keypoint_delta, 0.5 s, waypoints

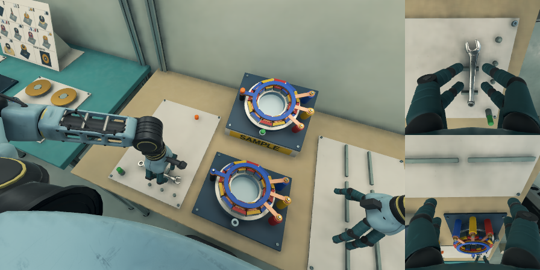R 380 543 97, -24 97 10, -38 0 -92, 112, tips 19 -66 132, 19 66 131, -19 66 131, -19 -66 131. L -130 596 250, 0 100 0, -39 0 -92, 30, tips 19 23 131, 19 -23 131, -19 -23 131, -19 23 131. Base. Camera 1530, 0 83 55, 100 0 0

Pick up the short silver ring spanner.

R500500500t500500500i500500500m500500500r500499500 L499530500500500504500500494i500500500m500500500r500500500 B500500500
